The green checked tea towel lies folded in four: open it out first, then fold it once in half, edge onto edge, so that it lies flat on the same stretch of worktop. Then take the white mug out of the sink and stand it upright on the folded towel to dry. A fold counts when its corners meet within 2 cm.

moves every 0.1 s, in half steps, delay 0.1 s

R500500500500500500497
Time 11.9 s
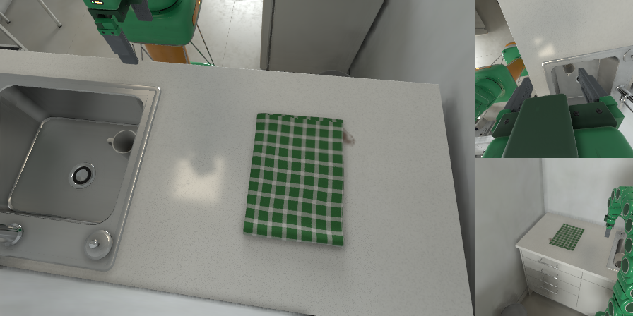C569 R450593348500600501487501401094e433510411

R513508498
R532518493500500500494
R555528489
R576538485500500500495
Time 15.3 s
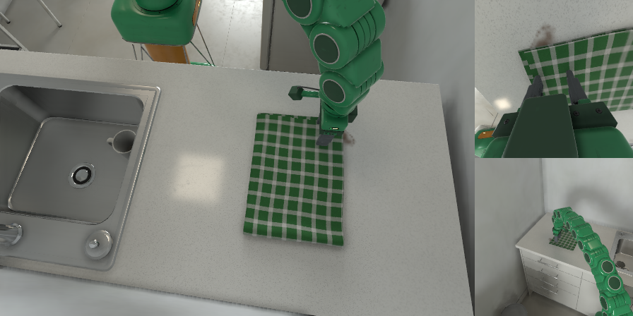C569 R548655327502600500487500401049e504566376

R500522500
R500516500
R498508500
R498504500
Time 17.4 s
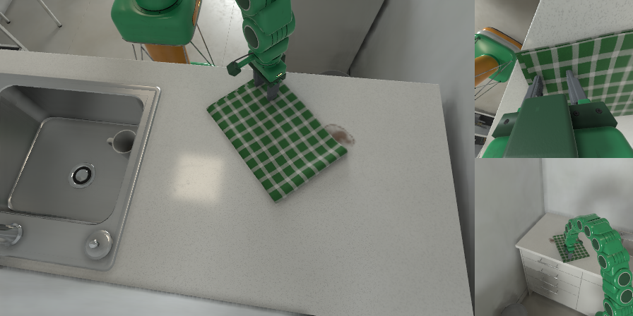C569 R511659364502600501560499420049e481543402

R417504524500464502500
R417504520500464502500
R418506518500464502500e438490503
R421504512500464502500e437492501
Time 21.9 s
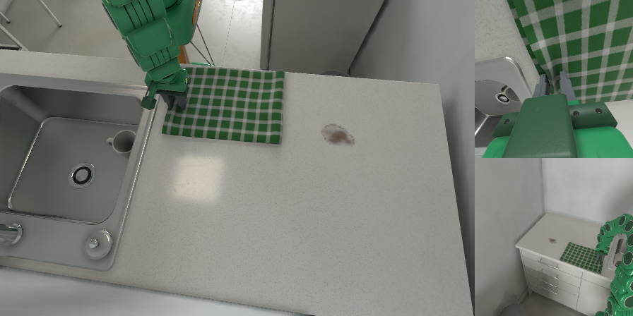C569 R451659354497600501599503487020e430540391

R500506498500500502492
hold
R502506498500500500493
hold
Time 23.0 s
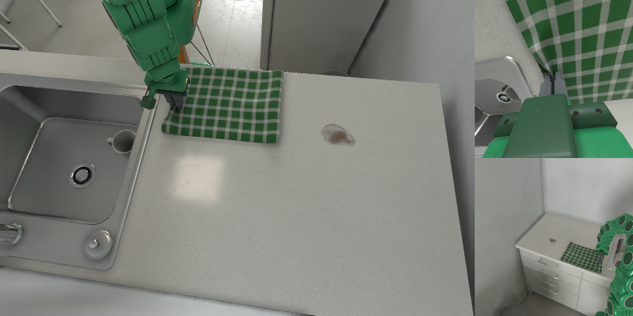C569 R451659353496600501599504487008e430540391

hold
R502508500500500500497
hold
R502506500500500500497
R504490499500500498500e505492505
R508468499498500498497e500480514
R513440498498500498500e489468527
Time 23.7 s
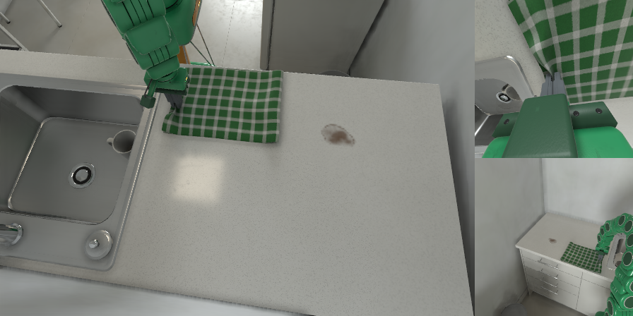C569 R452657353497600501599503487003e431539392

R516418499499500496497e486458534
R512424500
R510442500500500498500
R504466499500500498500
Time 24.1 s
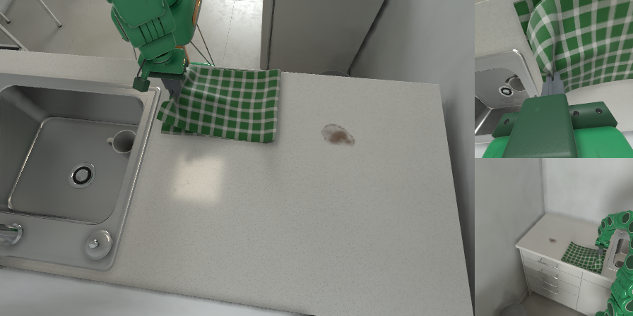C569 R455641353499600500599501487003e429531398

hold
hold
hold
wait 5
R504496501
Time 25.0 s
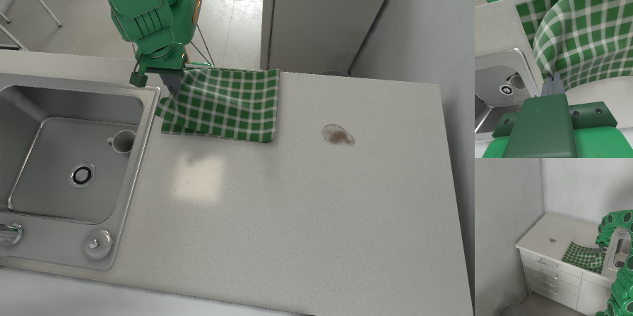C569 R455639353500600500599500487003e428529399

R514480499
R527460497
R543440496
R556426496
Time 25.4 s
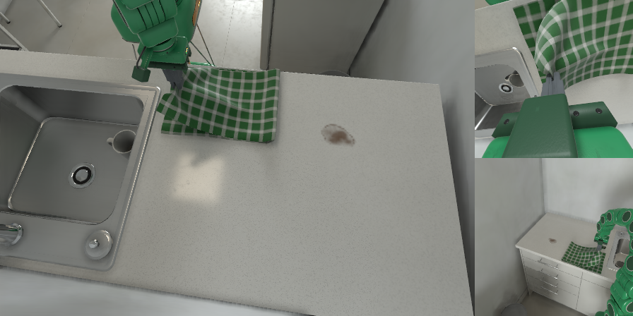C569 R459633352500600500599500487003e429527401

R567418492
R572420493
R579424490
R583432490
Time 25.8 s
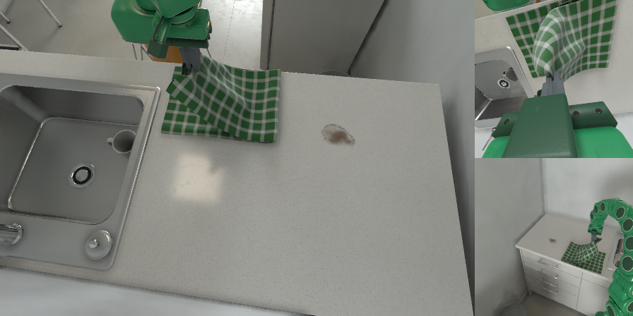C569 R474615351500600500599500487003e438521403

R589440491
R595448489
R601460490500500498500
R604464488
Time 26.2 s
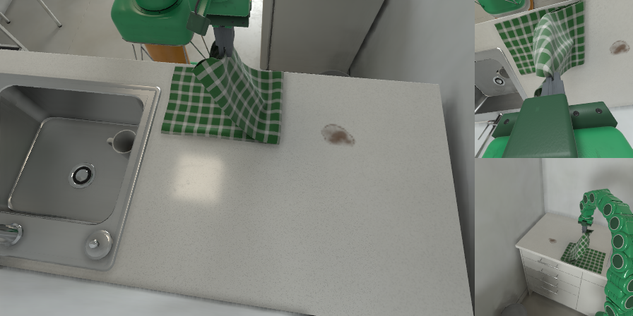C569 R496601348500600500599500487003e458519402

R606472488
R608480489
R610488487
R610496487498500498500
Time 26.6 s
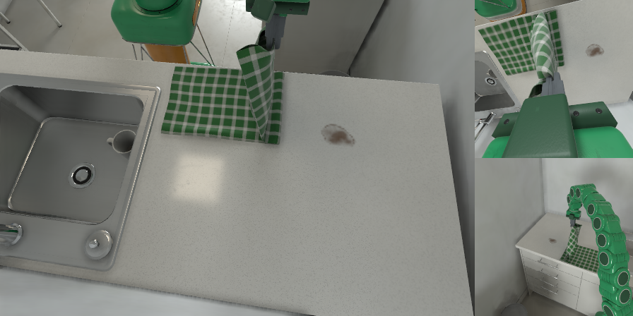C569 R517596345500600500599500487003e472522400

R608504487
R606510488496500497500
R600520487e577554479
R593522490497500495500e565556475
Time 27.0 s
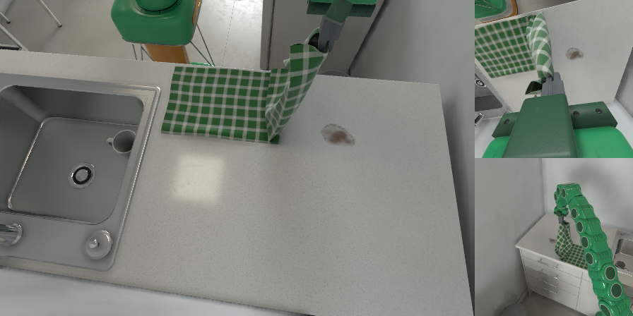C569 R540596343501600499599499487003e493532395

R591530490497500493500e561562476
R594534488495500491500
R594544488494500491500
R595556489492500490500
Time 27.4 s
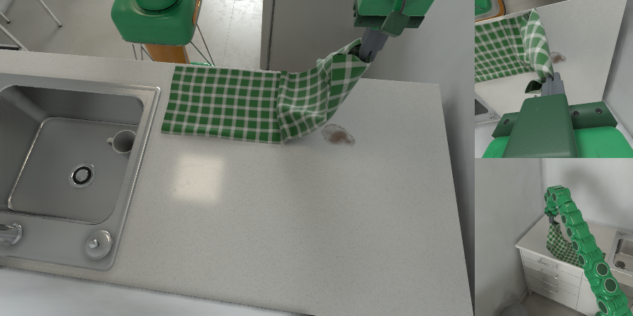C569 R559602340505600496599495487003e508546390

R595562489490500488500
R590570488490500486500
R584574486490500486500
R577580487490500486500
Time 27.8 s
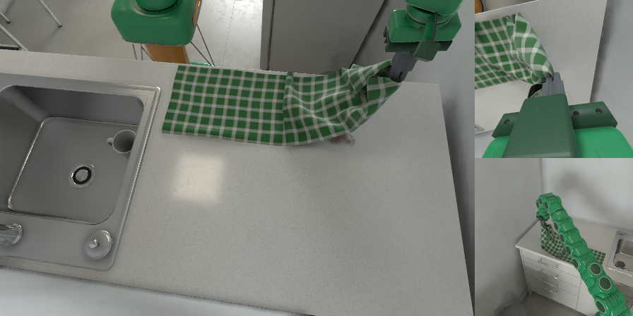C569 R579616338512599490598487488003e520562389

R568576492490500488500
R552560495494500491500
R535540496495500493500
R517516497
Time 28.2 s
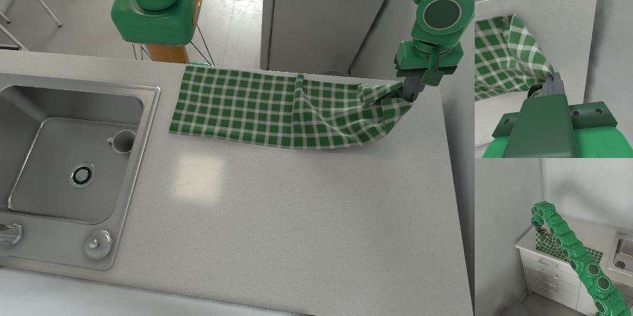C569 R592631336518597485597480489003e527571389

R504504499
hold
hold
hold
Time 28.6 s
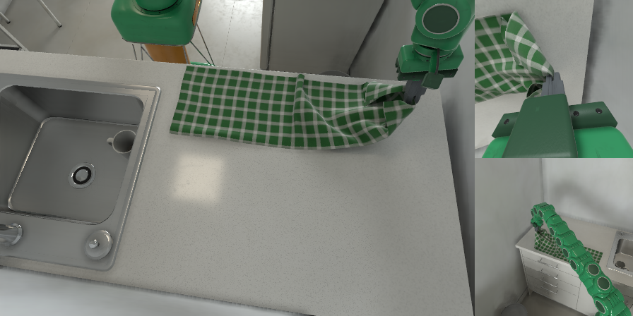C569 R593632336520597484597478489003e527572390

hold
hold
hold
hold
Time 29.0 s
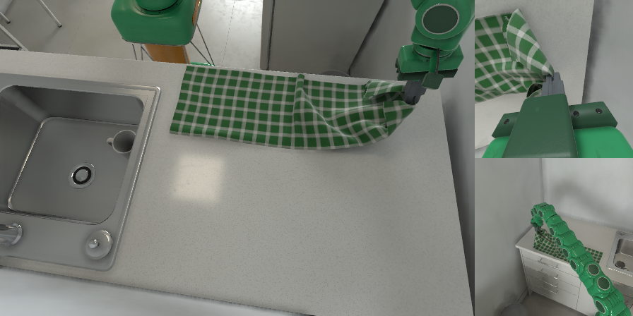C569 R593632336520597484597478489003e527572390

hold
hold
hold
hold
